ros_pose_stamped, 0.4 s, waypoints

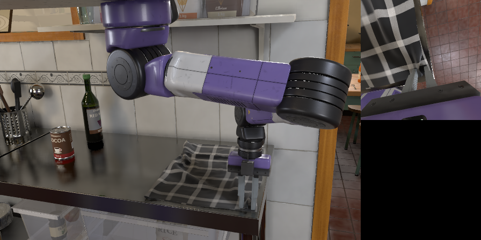R 572 -55 896, -8 -6 -99, 71 -71 -2, 22. Camera 56 -740 1416, 41 86 -30, 90 -44 -5
pose: {position: {x: 0.5725, y: -0.0552, z: 0.8959}, orientation: {x: 0.922, y: 0.383, z: -0.049, w: 0.011}}
gripper: {position: 0.0218}

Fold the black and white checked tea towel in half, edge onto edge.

pose: {position: {x: 0.5824, y: -0.0649, z: 0.9054}, orientation: {x: 0.922, y: 0.383, z: -0.049, w: 0.013}}
